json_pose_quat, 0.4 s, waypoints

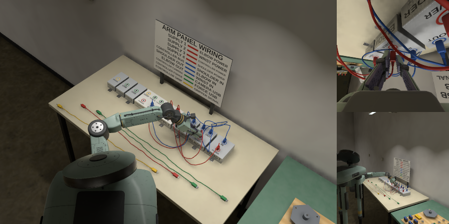R 674 -450 95, -3 -72 -70, 100 -5 1, 15. Base. Camera -503 -146 1586, 66 -7 -74, -5 -100 6
{"arm": {"position": [0.674, -0.450, 0.095], "rotation": [0.271, 0.668, 0.635, -0.279], "gripper": 0.015}, "base": [0.000, 0.000, 0.000]}

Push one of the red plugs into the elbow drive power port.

{"arm": {"position": [0.674, -0.450, 0.081], "rotation": [0.270, 0.664, 0.637, -0.284], "gripper": 0.000}}
